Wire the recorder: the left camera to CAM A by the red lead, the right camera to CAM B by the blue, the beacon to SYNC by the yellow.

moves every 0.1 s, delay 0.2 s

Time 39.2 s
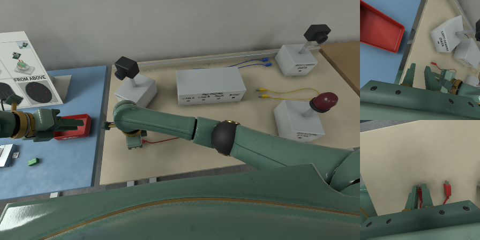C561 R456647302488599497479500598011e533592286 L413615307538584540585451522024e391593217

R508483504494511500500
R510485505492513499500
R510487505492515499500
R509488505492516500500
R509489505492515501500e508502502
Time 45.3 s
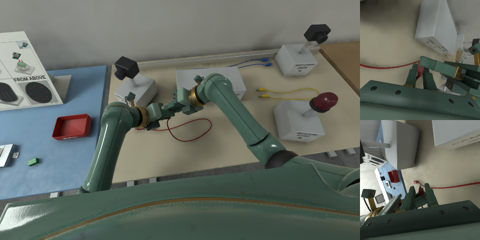C561 R488624328428569507569571511024e572605270 L492626324563565542570429504016e437612234

R507493502
R510490502
R511489501
R511488501
R511488501 L500499499
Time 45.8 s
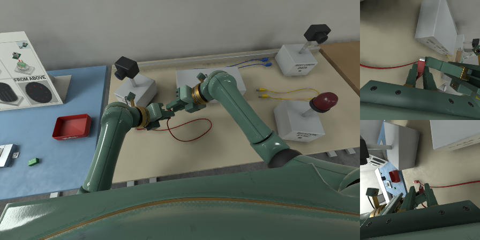C561 R491622328428569507569571511024e574605271 L492626324563565542570429504016e437612234

R508491501
R504495500
R501499500
hold
hold
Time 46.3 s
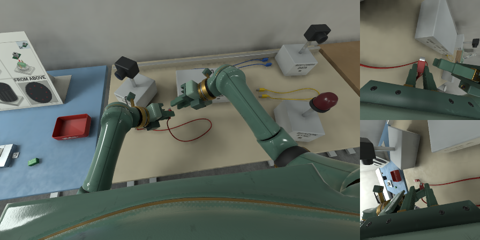C561 R495617329428569507569571511024e579603273 L492626323563565542570429504016e437612234

hold
R507501501500500499500e501500499 L503501499500500502500
R515504504500501497500 L507503498500500505500
R524507507501501495500 L512504499500500508500
R532510510501502494500 L515505500499500510500
R539511511501502493500 L517507501499500511500
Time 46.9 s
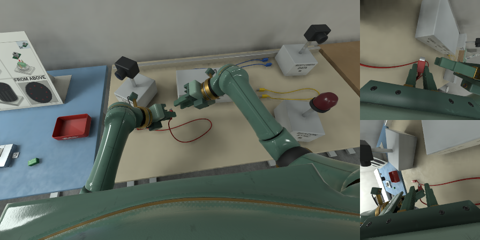C561 R499618330430571508571569510024e580603272 L494627323560568542573432504016e439612234

R542512510501502493500e522494495 L517508502499500512500
R544512509501503492500 L516508504499500513500e515497515
R543512508500503492500 L514506505499500513500e509496520
R542512509500503492500 L513506507499500513500
R541512509500503492500 L511507508499500512500e508494522
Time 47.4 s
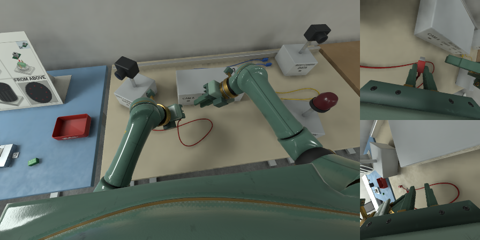C561 R521625335440579512580559508024e591600271 L502631325544580541586450505016e447611240

R541513510501503492500 L511507509499500512500e504492525
R540514510501503492500 L509506510499499512500e504491527
R539513510501503492500 L508507510499499512500e506489527
R535510510500502493500 L506509511499499513500
R528506508500502495500 L505508511499500512500e511488523
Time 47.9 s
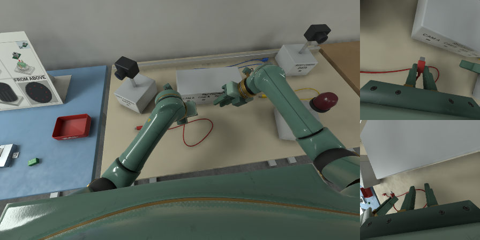C561 R542632340453587515588547504024e600595269 L508634329524589539595471507016e451607252

R521503506500502496500 L504508512498500512500e508486526
R511501503 L503508515498499511500e507483529
L503507517499499510500e509481528
R500500499 L503505514499499508500
L501503510499500506500
